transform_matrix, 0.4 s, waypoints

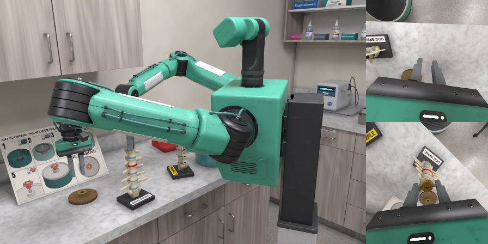R 518 36 247, 0 -1 -100, -39 92 -1, 39. L 610 248 212, -7 5 -100, 57 82 0, 22. Base. Camera -117 1036 679, 36 -89 -28, -93 -37 -3
right matrix: -0.921 -0.391 -0.003 0.518 -0.391 0.921 -0.010 0.036 0.007 -0.008 -1.000 0.247; gripper: 0.039
left matrix: -0.817 0.572 -0.070 0.610 0.570 0.820 0.049 0.248 0.086 0.000 -0.996 0.212; gripper: 0.022
base: 0.000 0.000 0.000

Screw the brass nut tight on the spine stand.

right matrix: -0.611 -0.792 0.003 0.518 -0.792 0.611 -0.011 0.036 0.007 -0.009 -1.000 0.247
left matrix: -0.817 0.572 -0.071 0.610 0.570 0.820 0.050 0.248 0.086 0.000 -0.996 0.212
